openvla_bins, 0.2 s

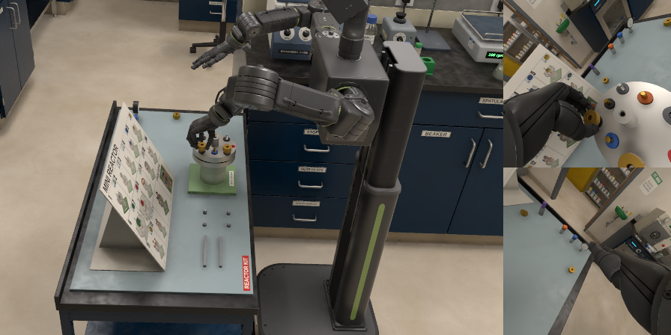R -119 -331 2092, -8 81 58, -100 -4 -9, 23, tips 46 87 62, 23 120 82, 4 126 89, -15 122 82, -33 103 72. L -149 -66 1778, -6 82 57, 98 16 -13, 18, tips 12 -22 105, 19 -54 105, 5 -52 105, -8 -34 48, -18 -34 43. Base. Camera 1146, 8 -82 -57

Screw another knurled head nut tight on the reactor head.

128 128 128 128 128 128 74 128 128 128 128 128 128 128 128 128 128 128 128 128 128 128 129 129 128 121 195 174 11 128 128 128 128 128 128 128 128 128 128 127 127 128 127 127 128 128 128
